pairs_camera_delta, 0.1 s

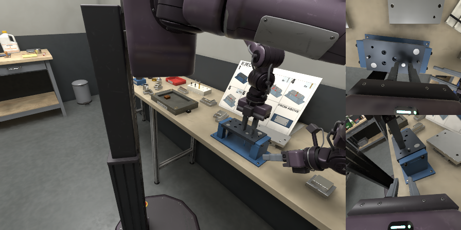R 344 150 640, -50 17 85, 86 4 50, 26. L 301 58 720, -1 87 49, 61 40 -69, 26. Base. Camera 510, 1 -87 -49

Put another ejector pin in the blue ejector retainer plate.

R: position x=+0 y=+0 z=+0 rotation rx=-0.1 ry=+0.0 rz=+0.0 | L: position x=+0 y=-4 z=-3 rotation rx=-0.1 ry=+0.0 rz=+0.0 | base forward=+0 left=+0 turn_left=+0.0
